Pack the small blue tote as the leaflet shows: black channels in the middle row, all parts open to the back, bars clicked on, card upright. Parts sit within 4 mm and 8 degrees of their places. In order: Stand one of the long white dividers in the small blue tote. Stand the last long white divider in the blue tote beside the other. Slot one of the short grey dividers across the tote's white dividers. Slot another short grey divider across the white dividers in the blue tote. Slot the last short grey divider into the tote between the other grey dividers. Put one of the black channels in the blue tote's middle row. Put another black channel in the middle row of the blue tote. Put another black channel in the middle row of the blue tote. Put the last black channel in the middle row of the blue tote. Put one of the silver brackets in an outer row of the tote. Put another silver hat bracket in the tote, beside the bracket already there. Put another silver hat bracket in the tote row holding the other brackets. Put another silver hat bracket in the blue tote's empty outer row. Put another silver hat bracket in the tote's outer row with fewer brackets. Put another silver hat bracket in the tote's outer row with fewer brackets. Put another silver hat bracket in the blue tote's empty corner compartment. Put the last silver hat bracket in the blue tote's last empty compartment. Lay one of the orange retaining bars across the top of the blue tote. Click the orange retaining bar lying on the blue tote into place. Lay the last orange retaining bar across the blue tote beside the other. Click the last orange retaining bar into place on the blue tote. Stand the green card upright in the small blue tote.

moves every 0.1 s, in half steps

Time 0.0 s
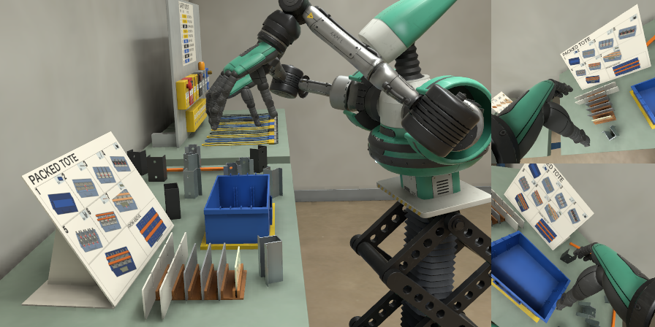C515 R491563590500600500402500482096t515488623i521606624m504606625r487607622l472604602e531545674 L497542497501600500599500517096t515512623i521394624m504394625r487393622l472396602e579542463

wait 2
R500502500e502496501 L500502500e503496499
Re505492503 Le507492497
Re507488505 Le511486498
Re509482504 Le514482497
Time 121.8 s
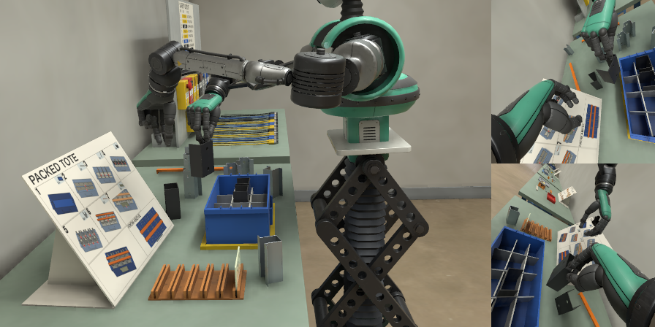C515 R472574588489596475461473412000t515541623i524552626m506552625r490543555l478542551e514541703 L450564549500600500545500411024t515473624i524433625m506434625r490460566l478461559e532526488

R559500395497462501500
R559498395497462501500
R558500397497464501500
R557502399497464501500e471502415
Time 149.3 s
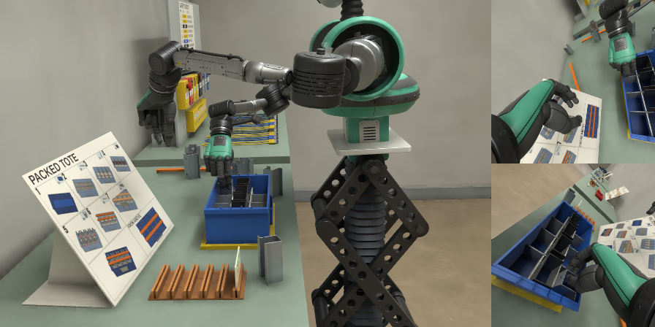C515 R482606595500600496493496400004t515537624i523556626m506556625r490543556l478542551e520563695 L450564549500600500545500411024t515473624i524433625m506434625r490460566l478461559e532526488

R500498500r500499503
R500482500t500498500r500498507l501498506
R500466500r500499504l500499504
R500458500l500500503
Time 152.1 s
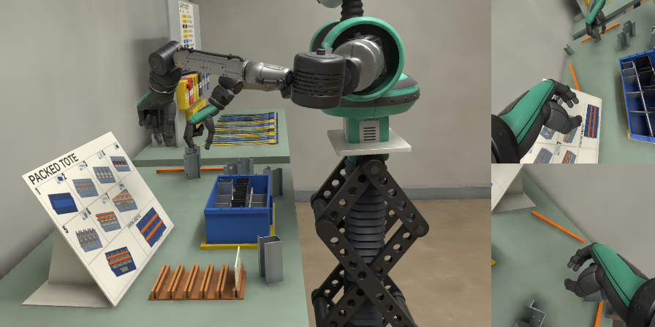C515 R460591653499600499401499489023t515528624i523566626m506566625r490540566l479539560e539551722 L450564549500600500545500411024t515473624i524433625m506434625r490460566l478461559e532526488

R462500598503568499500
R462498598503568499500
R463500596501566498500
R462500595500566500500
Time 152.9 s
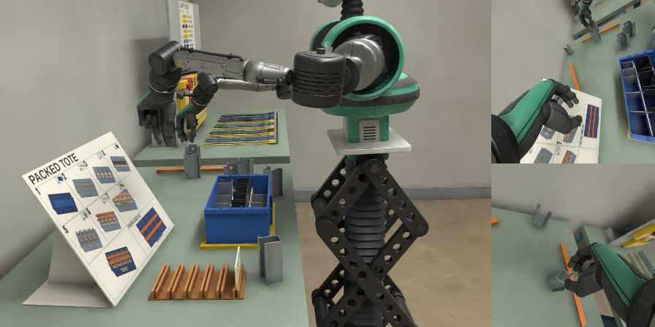C515 R445593692500600500432500573023t515528624i523566626m506566625r490540566l479539560e535552719 L450564549500600500545500411024t515473624i524433625m506434625r490460566l478461559e532526488

R486542534502524501500
R497532512
R501514503500502500500
hold
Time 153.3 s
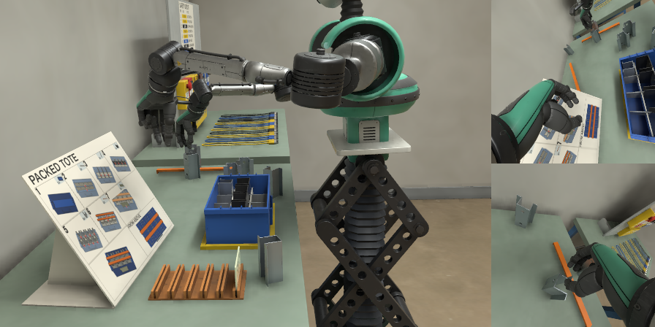C515 R443599696500600500440500580023t515528624i523566626m506566625r490540566l479539560e534553718 L450564549500600500545500411024t515473624i524433625m506434625r490460566l478461559e532526488

hold
hold
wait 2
R500514500t500505500i500494500m500495500
R500530500
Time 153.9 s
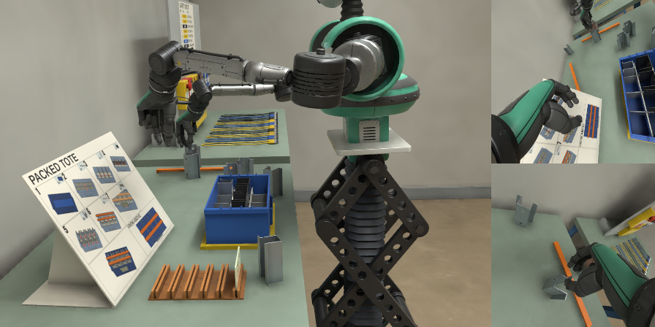C515 R443599696500600500440500580022t515529624i523565626m506565625r490540566l479539560e534554717 L450564549500600500545500411024t515473624i524433625m506434625r490460566l478461559e532526488

R500542500i500494500m500495500
R500540500t500504500i500494500m500495500
R500526500i500494500m500495500
R500510500t500503501i500494500m500495500
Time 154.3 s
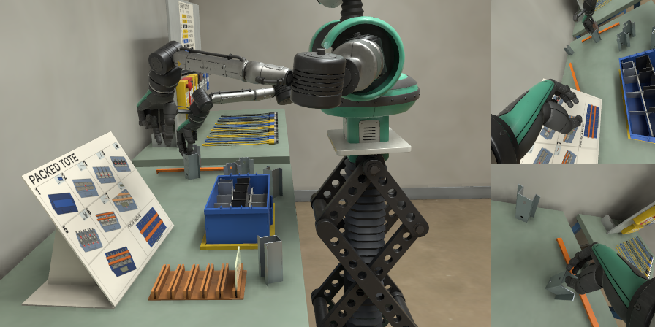C515 R443607696500600500440500580009t515534624i524557626m506559625r490540566l479539560e534556716 L450564549500600500545500411024t515473624i524433625m506434625r490460566l478461559e532526488

Rt500504500i500493499m500495500
Rt500505500m500495500
Rt500506500m500495500
Rt501508497i499496498m500497498
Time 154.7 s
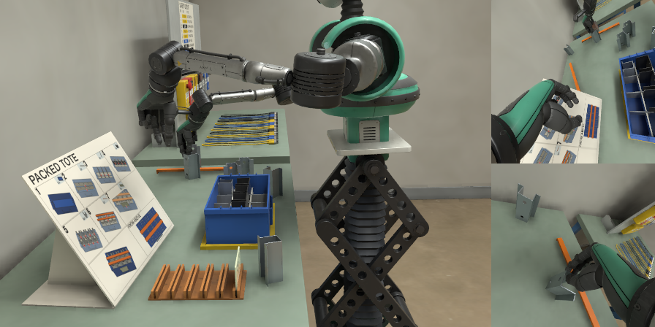C515 R443607696500600500440500580000t515537625i524552626m506553626r490540566l479539560e534556716 L450564549500600500545500411024t515473624i524433625m506434625r490460566l478461559e532526488

Rt503523490i497488495m499491494r500500498l500500498
Rt505535480i495482491m499485489r500500497
Rt506538478i494480490m499483489l501500497
R500496500i494479489m499482489r500500497
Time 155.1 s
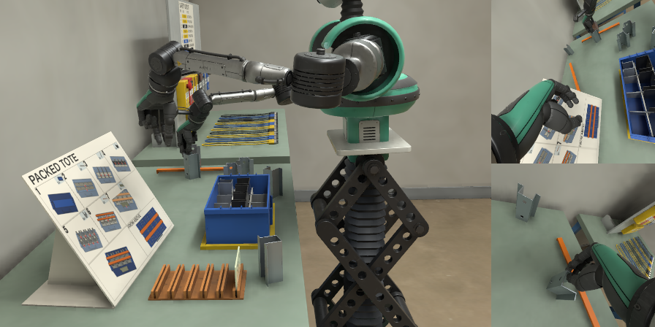C515 R443607696500600500440500580000t515540624i523552625m505552624r490540564l479540557e534556716 L450564549500600500545500411024t515473624i524433625m506434625r490460566l478461559e532526488

R500484500r500500497l501501498
R500470500r500500497l500500498
R500456500r500500497l500500498
R501452498
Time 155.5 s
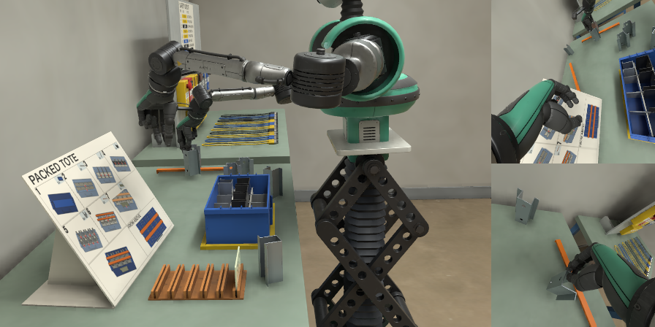C515 R443603696500600500440500580000t515540624i523552625m507552624r491540560l479540555e534555717 L450564549500600500545500411024t515473624i524433625m506434625r490460566l478461559e532526488

R501456498i495479489m498483490r500501497l500501498
R500466500
R500480500
Rr499501499l500501498
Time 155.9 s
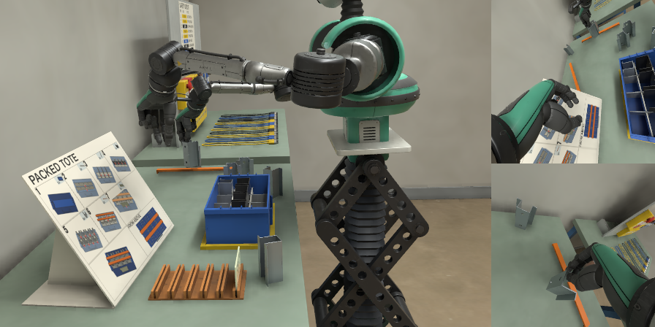C515 R443596696500600500440500580000t515540624i523552625m506552624r491541558l479541553e533553717 L450564549500600500545500411024t515473624i524433625m506434625r490460566l478461559e532526488

hold
hold
Rr500501499
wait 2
R500476500
R500450500e494480505
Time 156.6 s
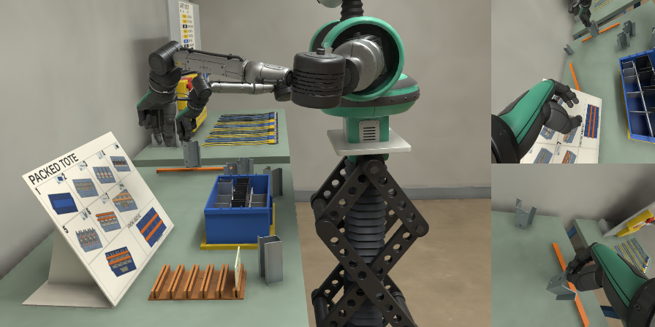C515 R443595696500600500440500580000t515540624i523552625m506552624r490542556l478542551e533553717 L450564549500600500545500411024t515473624i524433625m506434625r490460566l478461559e532526488

R499420497e490470508
R505408489500494500500
R512410462500478500500
R521428434500462500500
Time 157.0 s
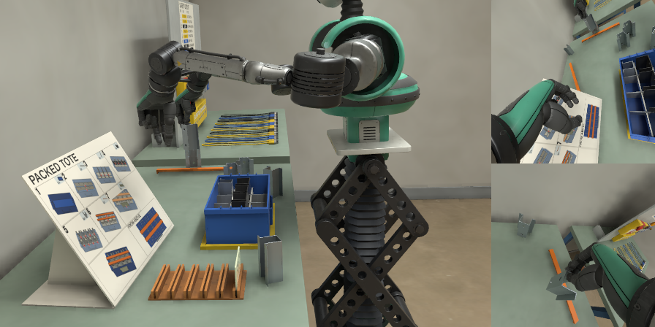C515 R444578693500600500435499576000t515540624i523552625m506552624r490542556l478542551e532547719 L450564549500600500545500411024t515473624i524433625m506434625r490460566l478461559e532526488

R529458408500448500500
R534482397500440500500
R536498391498436499500
R535500393498436499500
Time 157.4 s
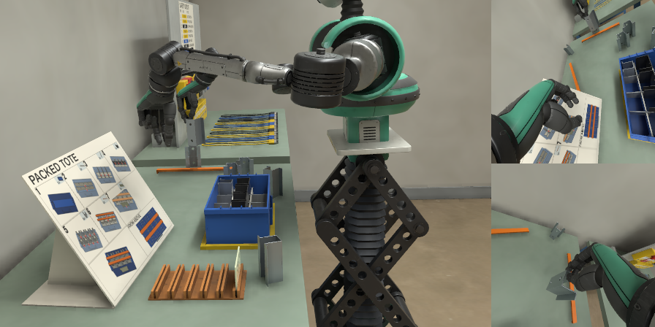C515 R450573674499600501411499546000t515540624i523552625m506552624r490542556l478542551e533547720 L450564549500600500545500411024t515473624i524433625m506434625r490460566l478461559e532526488

R535500393498436499500e497502498
R536500391498436499500e491504492
R534500390497438501500e490506490
R534500390497436501500
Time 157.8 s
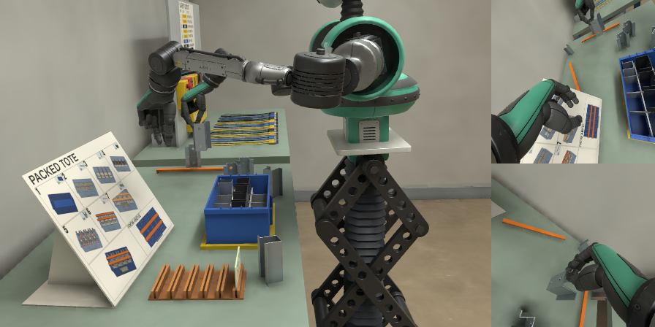C515 R457573652499600500400499504000t515540624i523552625m506552624r490542556l478542551e531549718 L450564549500600500545500411024t515473624i524433625m506434625r490460566l478461559e532526488

R534498390497436501500
R536500391498436499500
R536498391498436499500
R536500391498436499500
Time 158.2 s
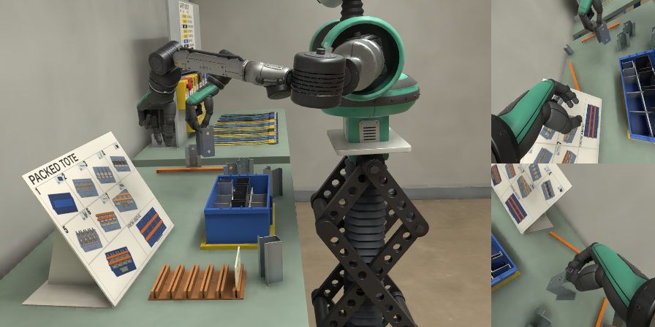C515 R464573631500600499408499461000t515540624i523552625m506552624r490542556l478542551e526551713 L450564549500600500545500411024t515473624i524433625m506434625r490460566l478461559e532526488

R534498390497436501500
R533498392497438501500
R533498392497438501500
R535500393498438499500
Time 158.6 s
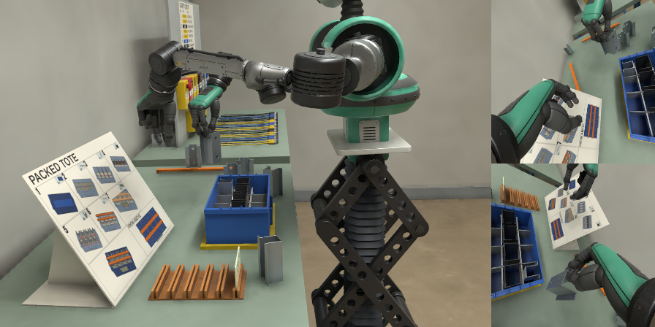C515 R471573609500600498434499425000t515540624i523552625m506552624r490542556l478542551e518553702 L450564549500600500545500411024t515473624i524433625m506434625r490460566l478461559e532526488

R536500391498436499500
R536500391498436499500
R532502396497440501500
R531510405497444501500
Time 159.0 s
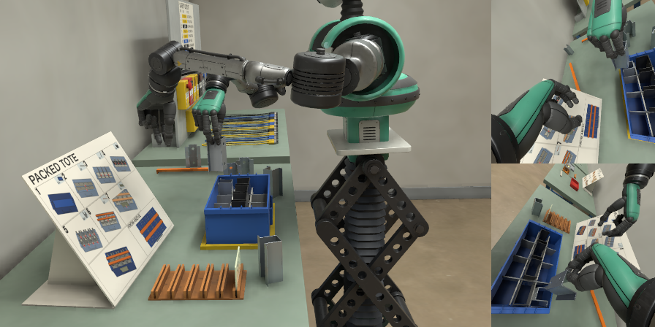C515 R478574588501600498472499404000t515540624i523552625m506552625r490542556l478542551e510554687 L450564549500600500545500411024t515473624i524433625m506434625r490460566l478461559e532526488

R521522430497460501500
R514528459500476500500
R506522485500490500500e498502489
Rt505536479r500501499
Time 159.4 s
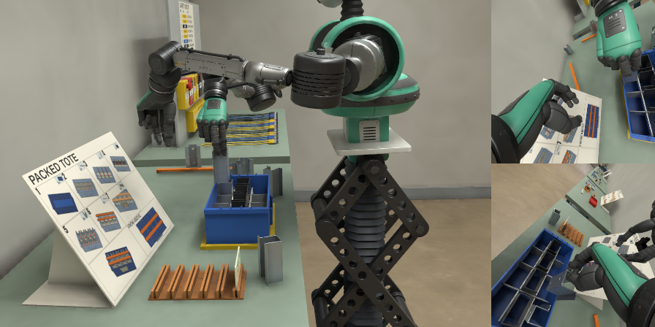C515 R481578577501600498492498400000t515540624i523552625m506552625r490542556l478542551e508554678 L450564549500600500545500411024t515473624i524433625m506434625r490460566l478461559e532526488

hold
hold
hold
hold
hold
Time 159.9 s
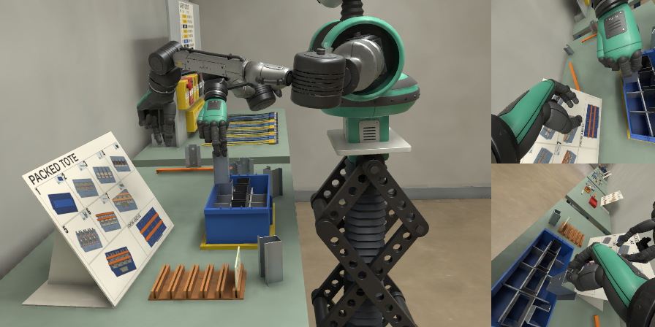C515 R481578577501600498492498400000t515540624i523552625m506552625r490543556l478542551e508554678 L450564549500600500545500411024t515473624i524433625m506434625r490460566l478461559e532526488

hold
R502518501
R502540501
R502560501
R502566501
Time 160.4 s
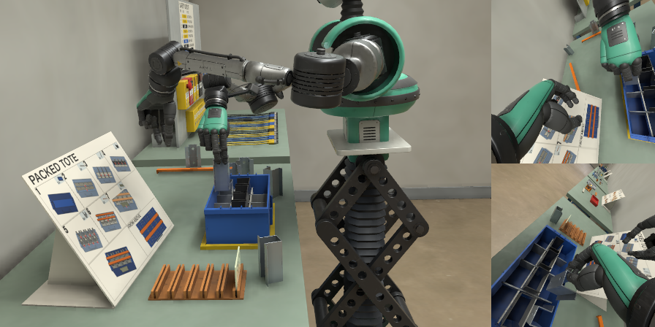C515 R481585578501600498492498400000t515540624i523552625m506552625r490543556l478542551e510557679 L450564549500600500545500411024t515473624i524433625m506434625r490460566l478461559e532526488

R502570501
R502570501
R500562500
R502552501
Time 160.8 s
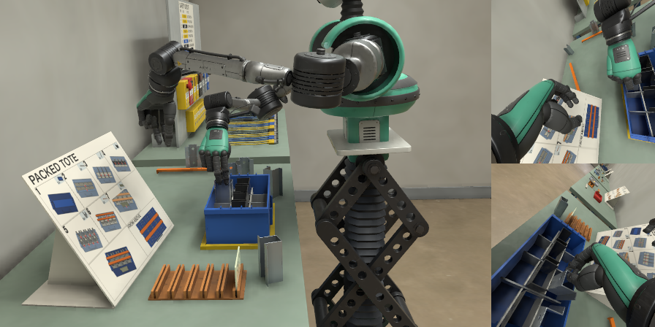C515 R481599578502600498492498400000t515540624i523552625m506552625r490543556l478542551e513563679 L450564549500600500545500411024t515473624i524433625m506434625r490460566l478461559e532526488

R502540501
R499528502
R500514500
hold
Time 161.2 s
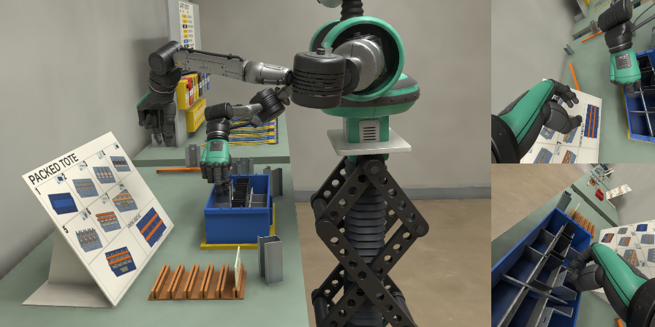C515 R481606578502600498492498400000t515540624i523552625m506552624r490543556l478542551e515565679 L450564549500600500545500411024t515473624i524433625m506434625r490460566l478461559e532526488

hold
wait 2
R500502500t502519492i497489495m499491496
Rt499500500i500499500m500499500
Rt500499500i500501500m500501500
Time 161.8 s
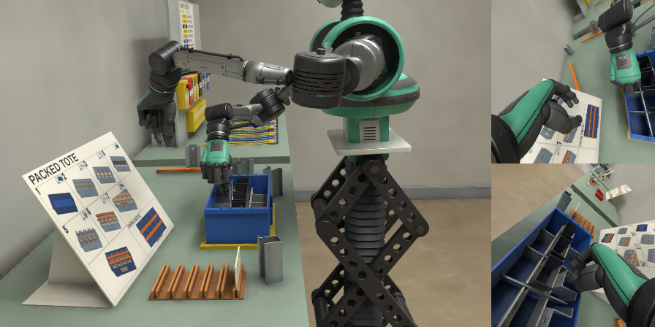C515 R481606578501600498492498400000t514538624i523552626m506553625r490543556l478542551e515565679 L450564549500600500545500411024t515473624i524433625m506434625r490460566l478461559e532526488

Rt500499500i500502500m501502500
Rt500499499i500502499m500502499
Rt500498500i500503500m500503500
Rt501495500i500507500m500505500r500500503l500499503
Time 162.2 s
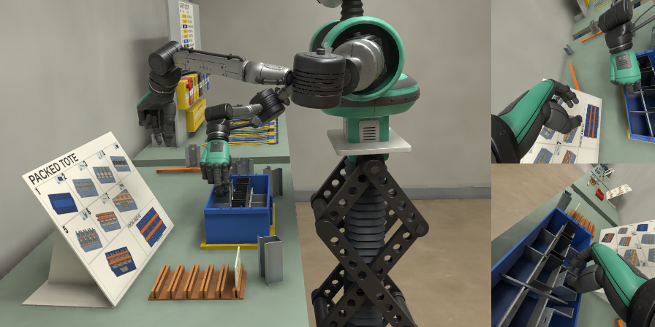C515 R481606578501600498492498400004t514536624i523555625m506556625r490543556l478542551e515565679 L450564549500600500545500411024t515473624i524433625m506434625r490460566l478461559e532526488

R500496500r500499503
R500482500t501498500i500504500m500503500r500498507l501498506
R500464500r500499503
R500448500r500500502l500500503
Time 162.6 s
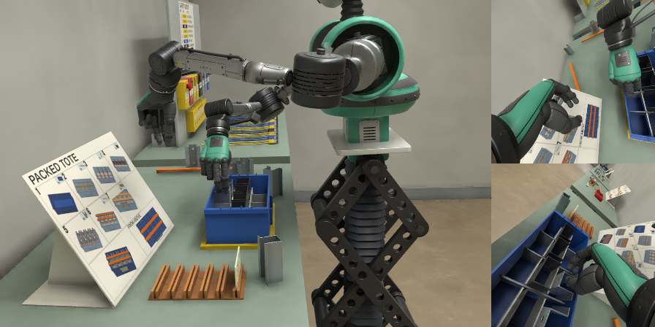C515 R481602578501600498492498400012t515533624i523560625m506560625r490541562l479539557e514564679 L450564549500600500545500411024t515473624i524433625m506434625r490460566l478461559e532526488

R502440501r500500502l500500502
R500448500l500500502
R500464500
R500480500r500500502
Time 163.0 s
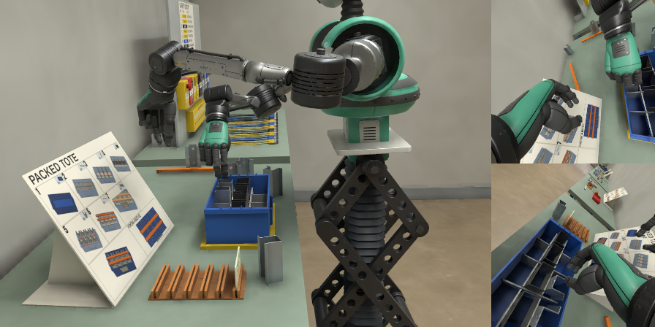C515 R481593578501600498492498400012t515533624i523560625m506560625r490541564l478539559e512561679 L450564549500600500545500411024t515473624i524433625m506434625r490460566l478461559e532526488

hold
Rr500500502
Rr500499501
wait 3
B499497500
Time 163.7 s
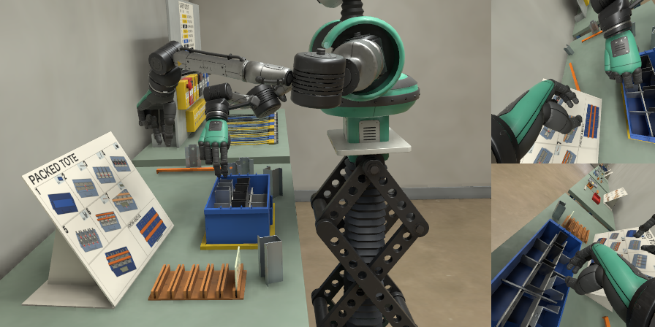C515 R481592578501600498492498400012t515533624i523560625m506560625r490540566l479540559e512560679 L450564549500600500545500411024t515473624i524433625m506434625r490460566l478461559e532526488

B494490500
B487480500
B480471500
B475464499
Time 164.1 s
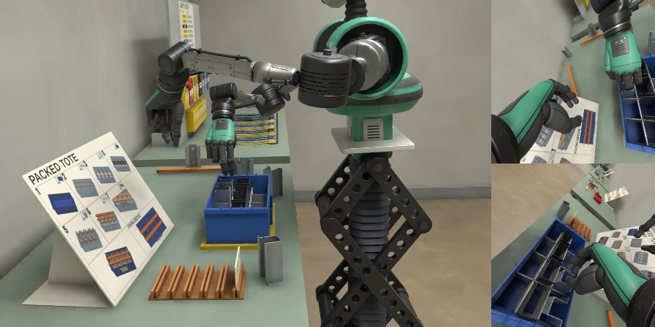C515 R487592585502600498492498400012t515533624i523560625m506560625r490540566l479540559e517560686 L456564557500600501545500411024t515473624i524433625m506434625r490460566l478461559e537526495

B473461499
B475462499
B479467500
B484475500
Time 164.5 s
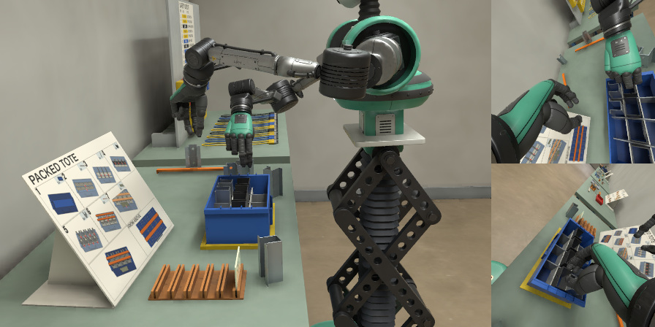C515 R498592601501600498492498400012t515533624i523560625m506560625r490540566l479540559e528560700 L467563572500600500545500411024t515473624i524433625m506434625r490460566l478461559e547526509

B491486500
hold
hold
hold
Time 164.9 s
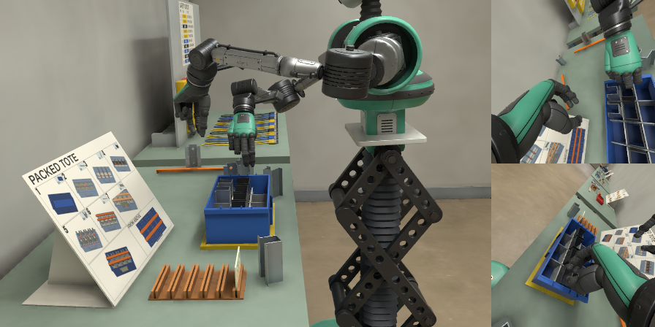C515 R499592602501600498492498400012t515533624i523560625m506560625r490540566l479540559e530560704 L468564573500600500545500411024t515473624i524433625m506434625r490460566l478461559e550526513

hold
hold
hold
hold
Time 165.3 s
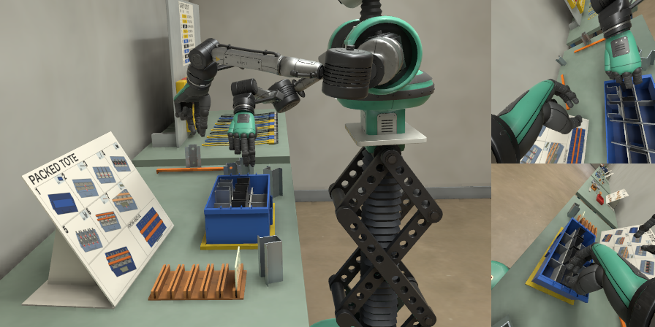C515 R500592602501600498492498400012t515533624i523560625m506560625r490540566l479540559e530560704 L468564574500600500545500411024t515473624i524433625m506434625r490460566l478461559e550526513

hold
hold
hold
R497496522500502500500t500496500i500504500m500505500 L504506522500490500500
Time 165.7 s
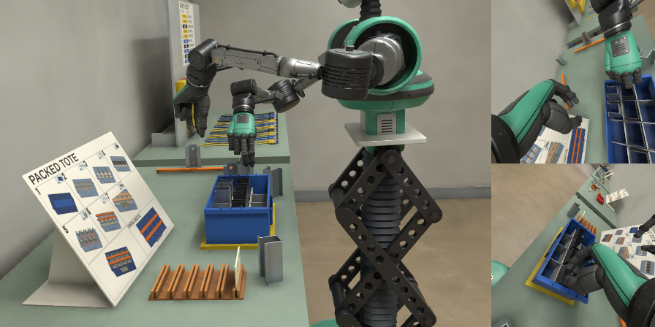C515 R499592602501600498492498400012t515533624i523560625m506560625r490540566l479540559e530560703 L468564573500600500545500411024t515473624i524433625m506434625r490460566l478461559e550526513

R493492546500506500500t500494500i500506500m500507500 L507514546500480500500
R487490576500508500500 L512524574500468500500
R484492598500510500500 L514530592500458500500
R481492613502512501500 L518536605500452500500
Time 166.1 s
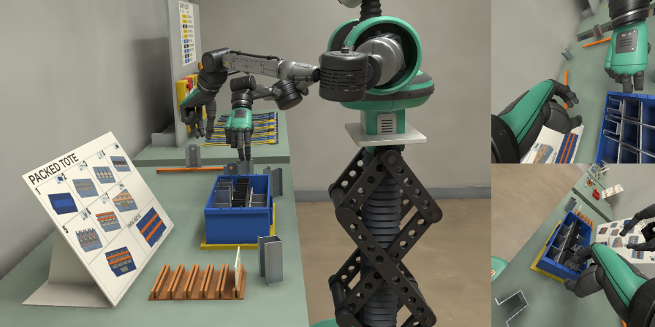C515 R496590618501600498485498401024t515528624i523566625m506566625r490540566l479540559e534560714 L470569588500600500565500424024t515473624i524433625m506434625r490460566l478461559e548527514

R479494616502514501500 L518536609499450502500
R480494615501514498500 L519536610500448500500
R480494615501514498500 L519536607502448501500e435518552
R480494615501512498500 L517536606502448501500e428520567
